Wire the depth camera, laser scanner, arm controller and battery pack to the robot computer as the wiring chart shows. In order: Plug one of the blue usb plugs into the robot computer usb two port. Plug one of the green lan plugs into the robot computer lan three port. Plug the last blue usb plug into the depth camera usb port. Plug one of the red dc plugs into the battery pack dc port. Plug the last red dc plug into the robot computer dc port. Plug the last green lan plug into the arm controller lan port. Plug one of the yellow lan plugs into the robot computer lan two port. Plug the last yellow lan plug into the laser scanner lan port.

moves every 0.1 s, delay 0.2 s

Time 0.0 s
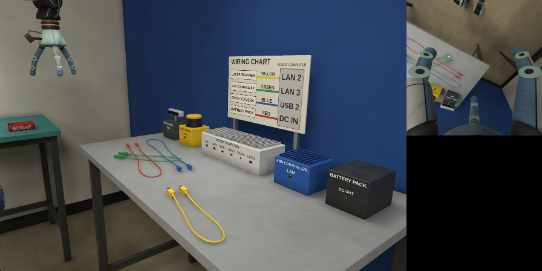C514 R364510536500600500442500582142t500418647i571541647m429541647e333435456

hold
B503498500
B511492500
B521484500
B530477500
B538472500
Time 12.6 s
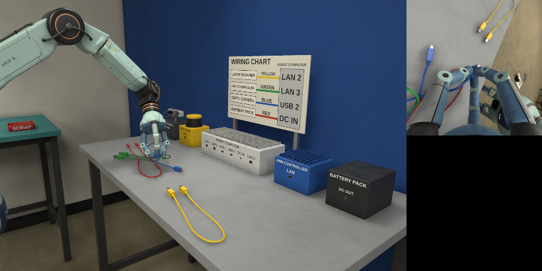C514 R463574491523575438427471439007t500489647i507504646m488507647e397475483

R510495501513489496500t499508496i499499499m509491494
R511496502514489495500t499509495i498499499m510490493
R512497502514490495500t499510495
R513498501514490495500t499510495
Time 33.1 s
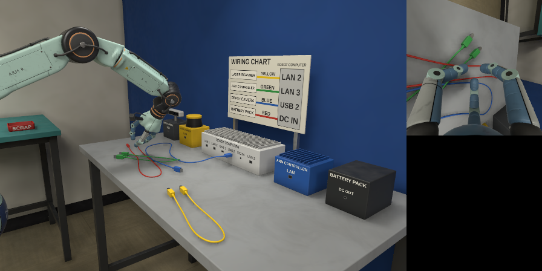C514 R434579544441576528498464593027t500478646i518511647m482511646e408489482

hold
R499500500500501501500
hold
R500500500
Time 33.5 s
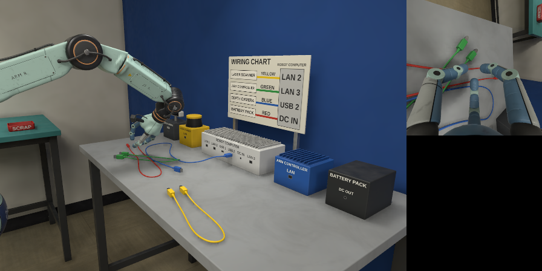C514 R433579545435570529504464593027t500478646i518511647m482511646e411494483

R500501500
R495503501
R490505502500501500500
R486508503500502500500
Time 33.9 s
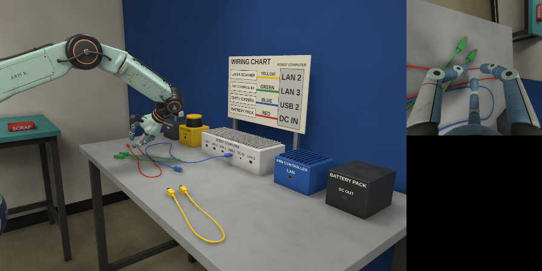C514 R433580545435570530504465593027t500478646i518511647m482511646e411494483

R483511504500503499500
R483514505500503499500
R485515504500503500500
R488514502500503500500
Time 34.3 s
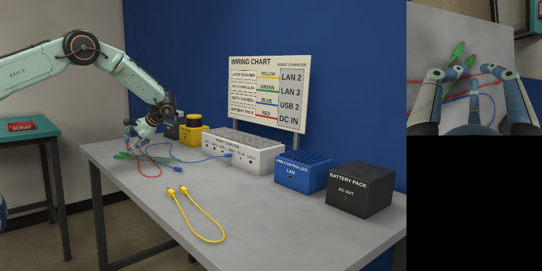C514 R426584546437571532507464593027t500478646i518511647m482511646e409491484

R492511501500503500500
R495509501
R497507501
hold
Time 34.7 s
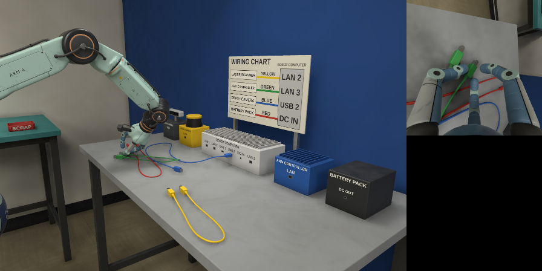C514 R422589548438571535511465593027t500478646i518511647m482511646e407490485

Rt500500501
Rt500499501
hold
Rt500503501i496497500m503498500
hold
Rt500504501i495497500m503498501
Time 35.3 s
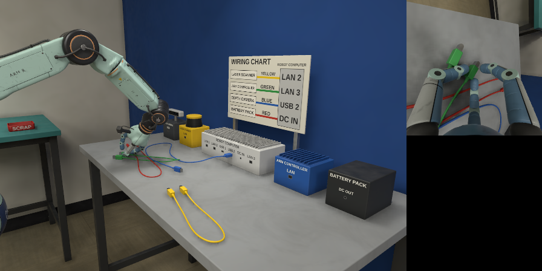C514 R421590548438571534511465593026t500480646i518511647m482511646e407490485

Rt500505500i495497500m504498500
Rt500505500i495497500m504497500
Rt500501500i495497500m501499500
Ri495497499
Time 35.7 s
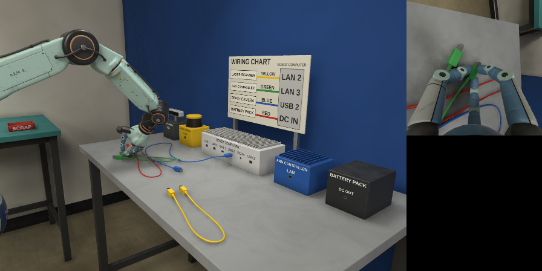C514 R421591548438571535511465593015t500485647i512507647m485509647e407491485

Ri495497499
Rt500505498i496498498m505496498
Rt500508496i492496495m509494495
hold
Rt500508497i491495495m509494495
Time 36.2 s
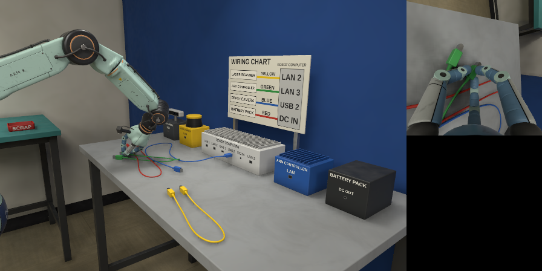C514 R421590548438571535511464593013t500485647i509505647m485509647e407490485

R501497500t500508497i490494495m510493495
R501492500t500509496i490494494m511492494
R500483500
R499476500t500509495i496498497m510491494
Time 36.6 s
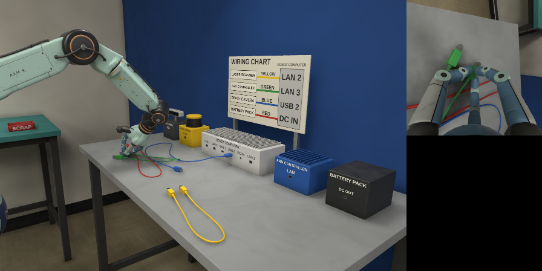C514 R421590548438570535511464593009t500487647i507504646m487509647e407490485

R499474500i497498498m510490494
R499476500
R500482500500500500500t500508497i499499500m507491495
R500489500t500506497i500501501m506491496
